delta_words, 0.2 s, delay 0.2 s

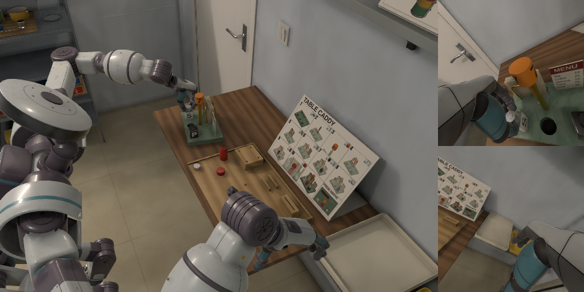R 161 785 476, 0 100 0, 96 0 28, 119, tips 21 -14 152, 30 130 154, 6 130 155. L -148 1034 1427, -2 100 1, -74 -1 -68, 23, tips 22 -36 153, 34 -81 155, 9 -80 154. Camera 1122, 0 67 74, 100 0 0

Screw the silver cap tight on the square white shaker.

R right 1 down 1 tipaway 0t500500500m500500500 L away 1 tipnear 1 cw 37 tipright 1 close 15t501487497i499507498m500506498
